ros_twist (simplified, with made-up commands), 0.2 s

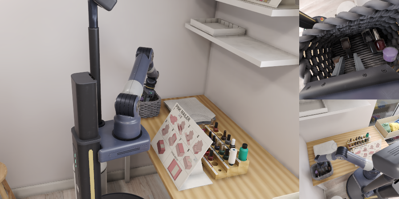R 382 437 68, -26 -4 -97, 14 99 -8, 30. Base. Camera -482 -1271 1034, 42 80 -44, 89 -45 4

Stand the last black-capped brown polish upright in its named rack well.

twist: {linear: {x: -0.002, y: -0.001, z: -0.016}, angular: {x: 0.00, y: 0.00, z: 0.00}}
gripper: {position: 0.030}
cmd_vel: {linear: {x: 0.000, y: 0.000}, angular: {z: 0.00}}
